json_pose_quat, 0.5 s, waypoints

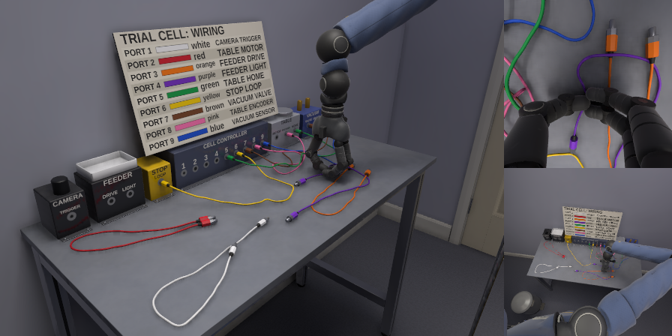R 504 -516 10, 0 0 -100, -93 36 0, 0, tips 0 -8 159, 15 6 161, -15 5 161. Camera 330 552 505, 33 -85 -41, -93 -36 0
{"arm": {"position": [0.504, -0.516, 0.010], "rotation": [0.002, 0.568, -0.823, 0.001], "gripper": 0.000, "thumb": [0.000, -0.008, 0.159], "index": [0.015, 0.006, 0.161], "middle": [-0.015, 0.005, 0.161]}}

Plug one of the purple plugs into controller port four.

{"arm": {"position": [0.502, -0.525, 0.007], "thumb": [0.000, -0.001, 0.155], "index": [0.015, 0.000, 0.157], "middle": [-0.015, -0.001, 0.157]}}
